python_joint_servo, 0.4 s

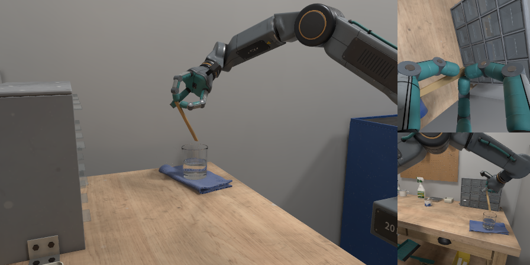R joints 63 49 60 30 99 -78, 535 -455 238, 75 42 -50, 64 -63 43, 10, tips 0 -16 132, 8 6 132, -12 7 133. Torso joints 521. Camera 805 414 339, -35 -91 -20, -93 36 -1
arm.servo_j([1.100, 0.861, 1.043, 0.528, 1.730, -1.365])
arm.gripper.move(0.010)
arm.move_thumb(0.000, -0.016, 0.132)
arm.move_index(0.008, 0.006, 0.132)
arm.move_middle(-0.012, 0.007, 0.133)
torso.move(0.521)

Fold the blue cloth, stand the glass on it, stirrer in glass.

arm.servo_j([1.099, 0.861, 1.049, 0.536, 1.720, -1.365])
arm.gripper.move(0.000)
arm.move_thumb(0.000, -0.011, 0.129)
arm.move_index(0.007, 0.005, 0.131)
arm.move_middle(-0.008, 0.001, 0.129)
